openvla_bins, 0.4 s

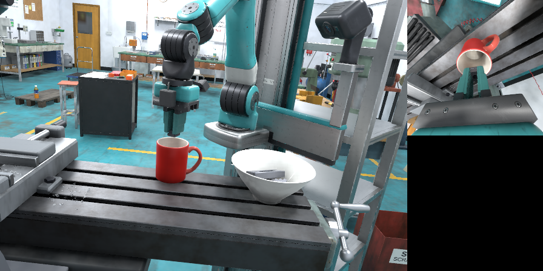R -70 -20 731, -9 95 30, 89 22 -40, 12. Camera 1417, 9 -95 -31

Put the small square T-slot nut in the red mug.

127 131 130 128 128 128 0
